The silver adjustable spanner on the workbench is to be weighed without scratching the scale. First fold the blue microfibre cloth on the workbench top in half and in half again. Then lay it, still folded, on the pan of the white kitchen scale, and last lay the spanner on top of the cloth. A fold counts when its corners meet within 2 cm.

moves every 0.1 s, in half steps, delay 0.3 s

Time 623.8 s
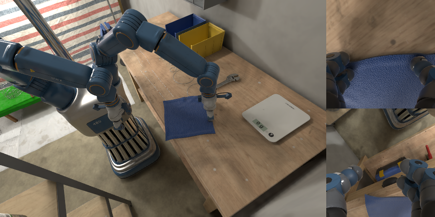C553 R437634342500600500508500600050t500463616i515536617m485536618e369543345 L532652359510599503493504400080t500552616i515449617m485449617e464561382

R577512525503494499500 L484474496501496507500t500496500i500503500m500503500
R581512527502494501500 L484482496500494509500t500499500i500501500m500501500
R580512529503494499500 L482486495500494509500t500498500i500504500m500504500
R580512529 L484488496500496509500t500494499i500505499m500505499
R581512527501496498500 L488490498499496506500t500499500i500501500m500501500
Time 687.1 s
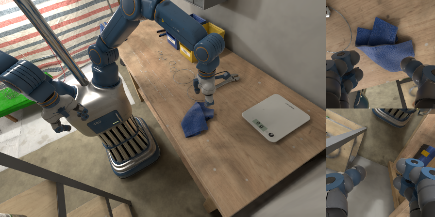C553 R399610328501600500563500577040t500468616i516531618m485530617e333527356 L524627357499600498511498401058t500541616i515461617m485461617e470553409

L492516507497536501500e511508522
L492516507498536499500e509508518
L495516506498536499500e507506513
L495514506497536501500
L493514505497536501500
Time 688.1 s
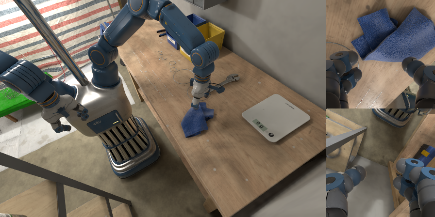C553 R399610328501600500563500577040t500468616i516531618m485530617e333527356 L521636360496600495445494417059t500542616i515460617m485460617e475556418

L493528505499530502500
L495536504498522499500
L498542504498512499500
L499542502
L500536500
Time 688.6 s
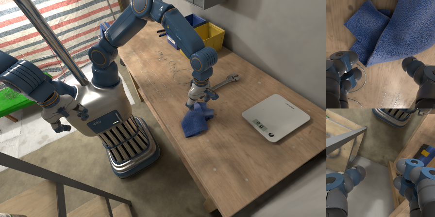C553 R399610328501600500563500577040t500468616i516531618m485530617e333527356 L519643361494600495423492436059t500542616i515460617m485460617e477559419

L500520500500500500500
hold
hold
hold
hold
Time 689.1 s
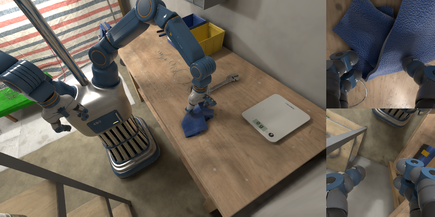C553 R399610328501600500563500577040t500468616i516531618m485530617e333527356 L519651361494600495422492438059t500542616i515460617m485460617e479563419

L499502502
L499508502
L499510502
L500508500
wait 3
L500502500
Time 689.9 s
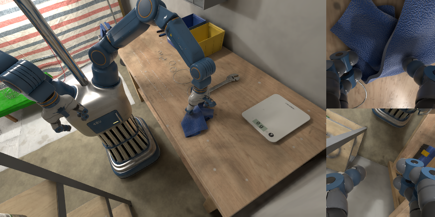C553 R399610328501600500563500577040t500468616i516531618m485530617e333527356 L519652362494600495422492438060t500542616i515460617m485460617e480563419

Li500499500
hold
hold
hold
L500502500
L500504500
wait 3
L498504499
L491504491
L483504480
L476504469
L471504464500498500500
L469504461
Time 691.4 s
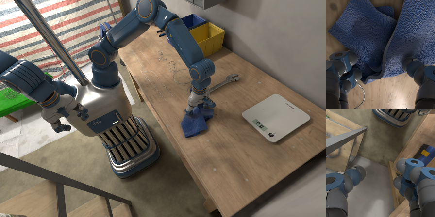C553 R399610328501600500563500577040t500468616i516531618m485530617e333527356 L518653360494600495422492438060t500542616i515459617m485459617e479563417

L468506458500498500500
L466506457
R500500500 L466506457502498501500m501500501
L469506461
L471506464499498502500t500501501
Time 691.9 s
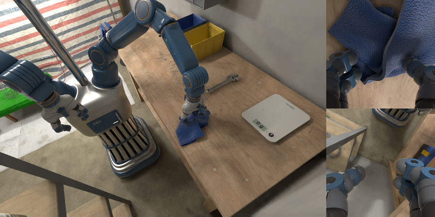C553 R399610328501600500563500577040t500468616i516531618m485530617e333527356 L510653349495600495423493437060t500541616i515459617m485459617e478563412

L473506470i501501500
L479506475
L487506486m500501500
hold
L498506499500500500500t500502500m500502500
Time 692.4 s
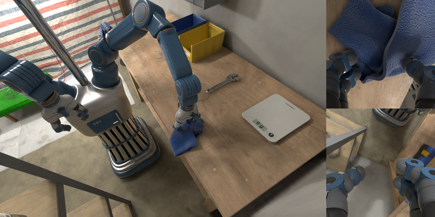C553 R399610328501600500563500577040t500468616i516531618m485530617e333527356 L503653341494600495424492436060t500541616i515459617m485458618e477564406

Li500501501
hold
L494506495
L489506487i500501500m500502499
L482506479500498500500
L479506475
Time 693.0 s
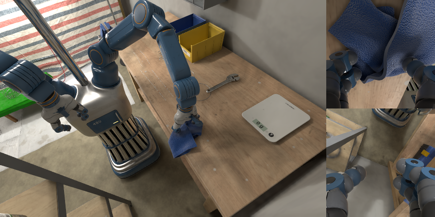C553 R399610328501600500563500577040t500468616i516531618m485530617e333527356 L502652340494600495424493435060t500542616i516459618m485459618e477564406

L476504472m499500500
L476504469501498503500t500501500
L474506468i499501500
L473506465500498500500m500499500
L473504465
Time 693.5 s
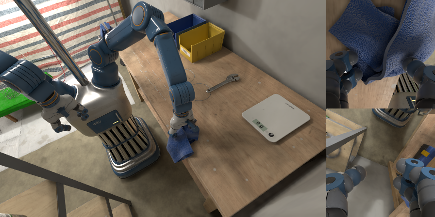C553 R399610328501600500563500577040t500468616i516531618m485530617e333527356 L497653333494600495425492434060t500543616i515460618m485461617e476564401

L474504468t500499500
L476504469499498502500
L476504472i501500500
L479504475
L483504480
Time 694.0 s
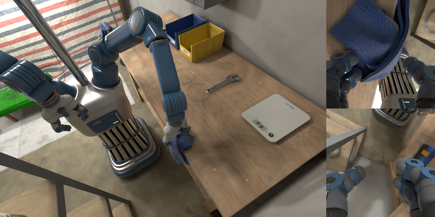C553 R399610328501600500563500577040t500468616i516531618m485530617e333527356 L491653325495600495426493433060t500543616i514460617m484459617e474566395

L487504486
hold
hold
Li501501500m501500501
hold
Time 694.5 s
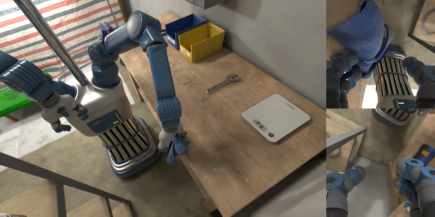C553 R399610328501600500563500577040t500468616i516531618m485530617e333527356 L487653320495600495426493433060t500542616i515459617m484459617e473567391

hold
hold
hold
R515510506500492500500t500496500i500504500m500504500 Li501500500
R534520513500484500500t500495500i500505500m500505500
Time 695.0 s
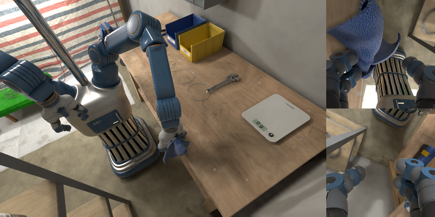C553 R399610328501600500563500577040t500468616i516531618m485530617e333527356 L487653320495600495426493433060t500542616i515460617m485459618e473567391

R552530518499478502500
R565536523500472500500
R572542527500468500500
R573544529500466500500
R575544530500466500500e574526492 Li500500501m500501500
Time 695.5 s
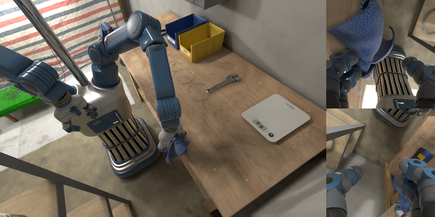C553 R409617332500600500550500587049t500463616i516535618m485535617e343529353 L487653320495600495426493433060t500542616i516460617m485459618e473567391

R575544528500466500500e575528494
R570542526500468500500e569530493
R560536523500472500500e557530494 Lm500501499
R547528518501478498500e542526497 Li500499500
R532518512501484498500
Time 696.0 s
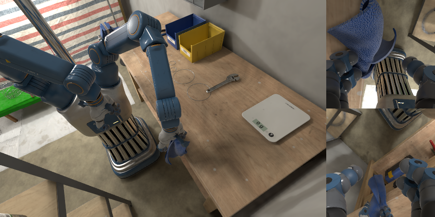C553 R429629339499600500520500598050t500463616i516535618m485535617e363537350 L487653320495600495426493433060t500542616i515460618m485459618e473567391

R515508506
R504502502 Lm501500500
hold
L500504500m501499501
Lm500499501
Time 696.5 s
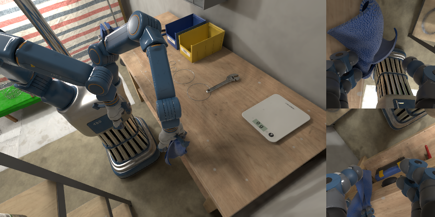C553 R437633342499600500508500600050t500463616i516535618m485535617e370541350 L487653320495600495426493433060t500542616i515460617m485460617e473567391

L500504500498500499500
L499502502491500495500
L499502502487500491500
L499504502486500488500
L499504502484500487500
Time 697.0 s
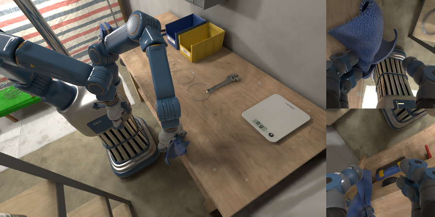C553 R437633342500600500508500600050t500463616i516535618m485535617e370541350 L487653320497600493426493433060t500542616i515460617m485460617e473565392

L499504502484500487500
L499504502485500490500m502498501
L500506500489500492500
L500506500491500495500
hold
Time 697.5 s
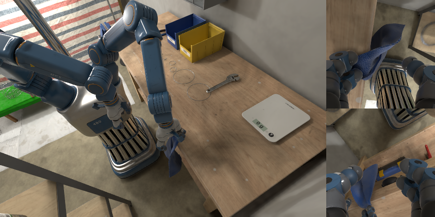C553 R437633342500600500508500600050t500463616i516535618m485535617e370541350 L487652321508598480425493434060t500542616i515459618m484460617e470559397

L500508500
Lm501497501
L501508498
hold
hold
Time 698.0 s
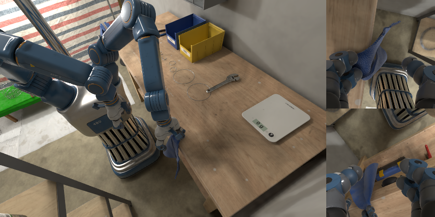C553 R437633342500600500508500600050t500463616i516535618m485535617e370541350 L486652321511597477425493434060t500542616i515459618m485460617e470557397

hold
hold
hold
Lm500497502
hold
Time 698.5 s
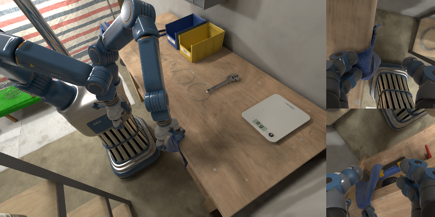C553 R437633342500600500508500600050t500463616i516535618m485535617e370541350 L486652321511597477425493434060t500542616i515459618m485460617e470558397

Lm500496502
hold
hold
hold
L503510499497500501500
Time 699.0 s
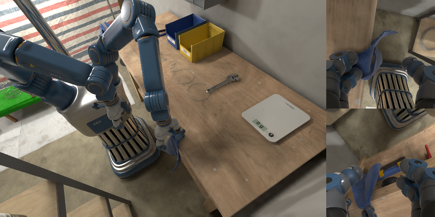C553 R437633342500600500508500600050t500463616i516535618m485535617e370541350 L486652321511597478425493434060t500542616i515459618m485460618e470557397

hold
Lm501496501
hold
hold
hold
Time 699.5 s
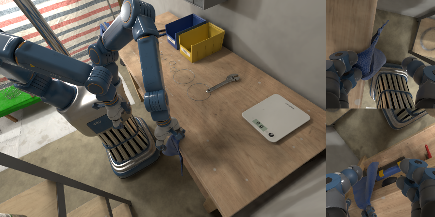C553 R437633342500600500508500600050t500463616i516535618m485535617e370541350 L486652321511597477425493434060t500542616i515459618m485460618e469557397

hold
hold
hold
hold
hold
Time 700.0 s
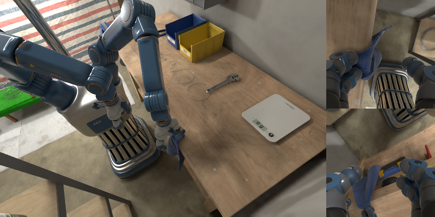C553 R437633342500600500508500600050t500463616i516535618m485535617e370541350 L486652321511597477425493434060t500542616i515459618m485460618e469557397

Lm501496500
hold
hold
L502508501
hold
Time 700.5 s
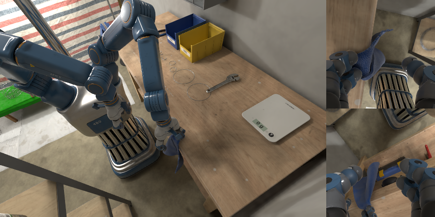C553 R437633342500600500508500600050t500463616i516535618m485535617e370541350 L486652321511597477425493434060t500542616i515459618m485459617e470557397

hold
hold
Lm500496502
hold
hold
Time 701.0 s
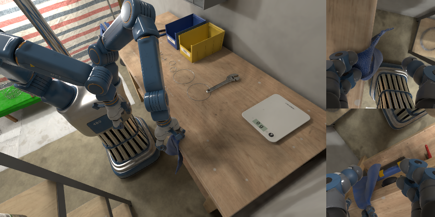C553 R437633342500600500508500600050t500463616i516535618m485535617e370541350 L486652321511597477425493434060t500542616i515459618m485459617e470557397

hold
hold
hold
hold
hold
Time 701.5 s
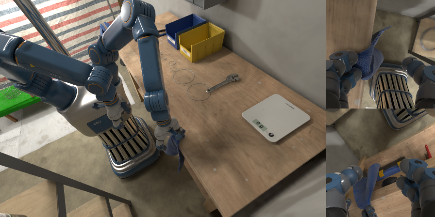C553 R437633342500600500508500600050t500463616i516535618m485535617e370541350 L486652321511597477425493434060t500542616i515459618m485460617e469557397

hold
hold
hold
hold
L504510502499500502500
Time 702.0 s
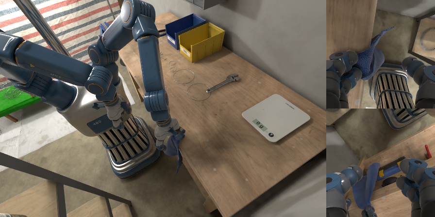C553 R437633342500600500508500600050t500463616i516535618m485535617e370541350 L486652321511597477425493434060t500542616i515459618m485460617e469557397

L511510506503500506500
L519510512510500512500
L525508518513500514500m499494501
L529508522515500515500
L528510524516500517500m498492501
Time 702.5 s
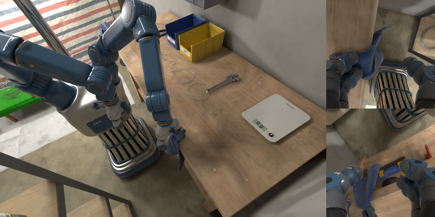C553 R437633342500600500508500600050t500463616i516535618m485535617e370541350 L488652322508598481425493434059t500542616i515459618m486461617e471559397

L530508525516500517500
L532508528510500512500
L533508531504500505500m499492501
L534506534
L538506536
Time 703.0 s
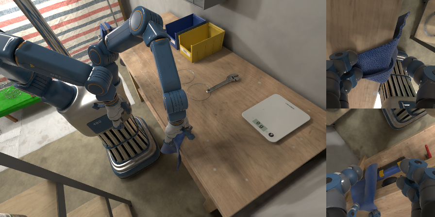C553 R437633342500600500508500600050t500463616i516535618m485535617e370541350 L495653327495600494426492433060t500542616i515459618m484461617e476566397

L539506537
L539506537m500493501
L539506537
L539506537
L541506538
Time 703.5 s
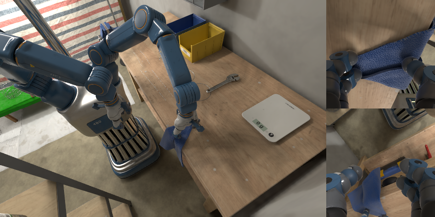C553 R437633342500600500508500600050t500463616i516535618m485535617e370541350 L505653336495600495426493433060t500542616i515459617m484459618e478567403

L541506538
L539506537m501493501
L539506538
L538506536
L536506535m501494500
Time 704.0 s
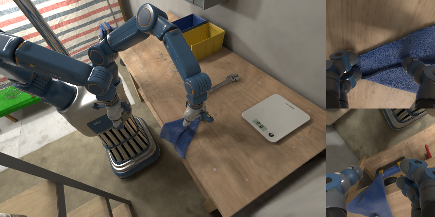C553 R437633342500600500508500600050t500463616i516535618m485535617e370541350 L515653345495600495426493433060t500542616i515459617m484459618e480568408

L534506534
L535506532
L532504530m500495500
L529504527
L525506525i500500499m500497501
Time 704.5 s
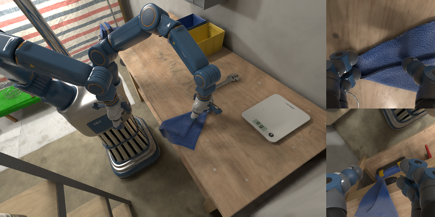C553 R437633342500600500508500600050t500463616i516535618m485535617e370541350 L524653354495600495427493433061t500542616i515459617m485458617e482570413

L524504524
L522504523
L519504519m500497500
Li500500501
Lm499497501
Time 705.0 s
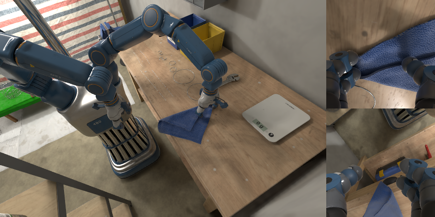C553 R437633342500600500508500600050t500463616i516535618m485535617e370541350 L531653360495600495427493433061t500542616i515460617m485458617e484572415

L502504501m499497501
Lm499498501
hold
hold
hold
